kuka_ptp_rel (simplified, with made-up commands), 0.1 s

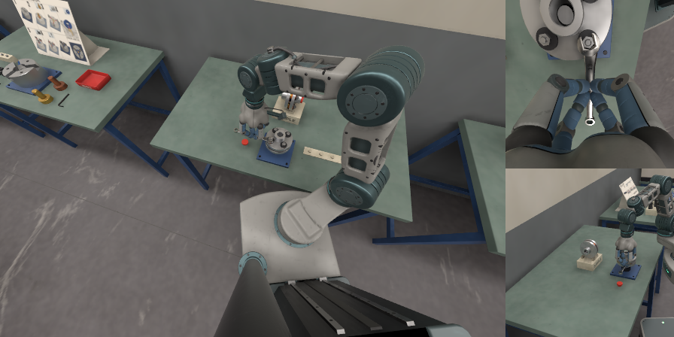R joints 63 -106 18 100 0 62 -67, 415 115 122, 0 0 -100, -35 94 0, 7, tips 0 -13 157, 14 0 157, 0 13 158, -12 0 158. Torso joints 586. Base. Camera 0 158 685, 42 -4 -91, -9 -100 0

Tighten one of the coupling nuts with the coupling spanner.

PTP_REL {A1 -0.15, A2 0.87, A3 0.31, A4 -0.59, A5 -0.01, A6 0.41, A7 3.07}
GRIP(0.0)
